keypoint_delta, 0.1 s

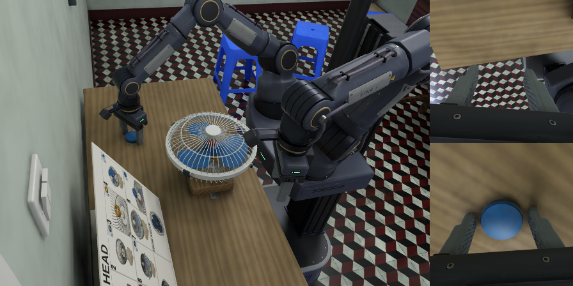R -206 865 894, 0 100 0, -78 0 63, 64. L 195 607 503, 0 100 0, -2 0 100, 55. Base. Camera 1678, 6 70 71, 100 -9 0

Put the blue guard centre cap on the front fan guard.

R500500500474500521526500479 L500500500 B500500500
